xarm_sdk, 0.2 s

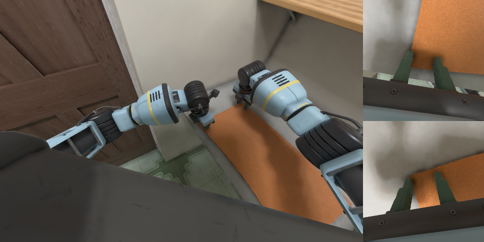R 689 -174 818, 20 -21 -96, -73 -68 0, 38. L 523 -1 820, 20 -22 -95, -74 -68 1, 36. Base. Head 14 55. Camera 181 18 1308, 56 14 -82, 24 -97 0
right.set_servo_cartesian([688.8, -173.7, 818.4, 180.0, -16.9, -47.0])
right.set_gripper_position(296)
left.set_servo_cartesian([522.9, -1.3, 820.4, 179.7, -17.4, -47.3])
left.set_gripper_position(277)
base.move(0.0, 0.0, 0.0)
head.move(14.1, 55.0)

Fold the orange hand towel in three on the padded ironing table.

right.set_servo_cartesian([688.8, -173.9, 813.3, 179.9, -16.9, -47.0])
left.set_servo_cartesian([522.8, -1.2, 815.9, 179.7, -17.4, -47.3])
base.move(-0.1, 0.1, 0.0)
